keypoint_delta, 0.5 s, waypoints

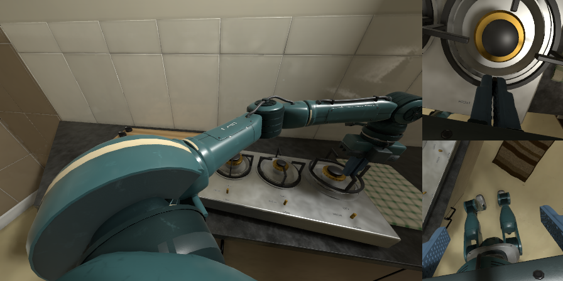R 377 14 4, 0 100 0, 50 0 -87, 110. L 432 329 307, 0 100 -1, 97 0 -24, 4. Base. Head 60 34. Camera 493, 0 56 83, 100 0 0

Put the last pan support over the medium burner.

R500500500 L499519499497500502506500500 B501500500
